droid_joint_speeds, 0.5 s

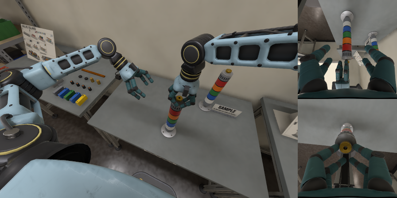R joints 129 3 -123 89 133 -67 148, 434 32 342, -1 0 -100, 14 -99 0, 30, tips 18 -26 131, 19 20 131, -19 12 128, -19 -11 128. L joints 62 73 -59 108 121 -71 -150, 448 200 336, 3 -70 -72, 100 4 0, 80, tips 19 48 131, 19 -48 131, -19 -48 131, -19 48 131. Torso joints 756. Base. Camera 123 33 710, 57 26 -78, 41 -91 0

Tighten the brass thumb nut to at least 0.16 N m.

[0.00, 0.00, 0.00, 0.00, 0.00, 0.00, 0.00, 0.61, 0.000, 0.002, 0.000, 0.000, 0.004, 0.000, 0.000, 0.017, 0.002, 0.000, -0.016, 0.003, 0.00, 0.00, 0.00, 0.00, 0.00, 0.00, 0.00, 0.28, 0.000, 0.000, 0.000, 0.000, 0.000, 0.000, 0.000, 0.000, 0.000, 0.000, 0.000, 0.000, 0.000, 0.000, 0.000, 0.000]
